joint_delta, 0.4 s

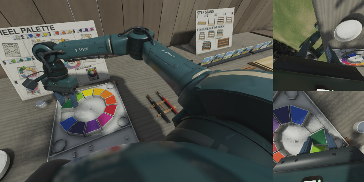R joints 94 14 -95 75 -71 83 -74, 480 10 31, -18 19 -97, 72 69 0, 46. L joints 144 78 -125 116 -51 108 91, 286 326 156, -32 -20 -93, 73 -68 -10, 58. Torso joints 269. Base. Head -39 46. Camera 92 -51 379, 54 -44 -72, -63 -78 0

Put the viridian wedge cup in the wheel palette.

R495500498500496495499514 B500500500 E501500
